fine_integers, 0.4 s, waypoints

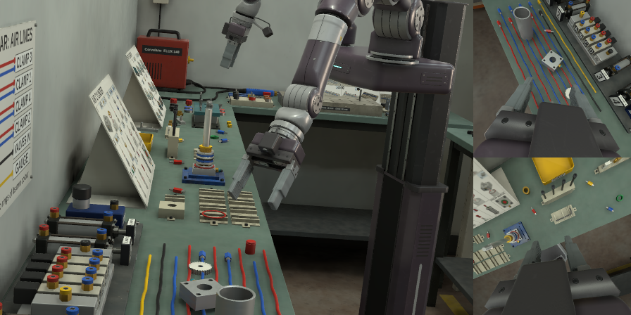R 335 -331 313, 23 -11 -97, -45 -89 0, 50. L 523 597 169, 51 45 -73, 66 -75 0, 76. Base. Camera 948 1848 543, -29 -93 -22, -96 27 9
33460,-33055,31307,29753,-7042,3887,4969,52270,59696,16939,-25315,-9538,-9972,7558,0,0,0

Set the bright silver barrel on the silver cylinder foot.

33554,-32775,31336,29731,-7028,3874,4969,52356,59842,16772,-25275,-9557,-9995,7558,2591,6610,-36
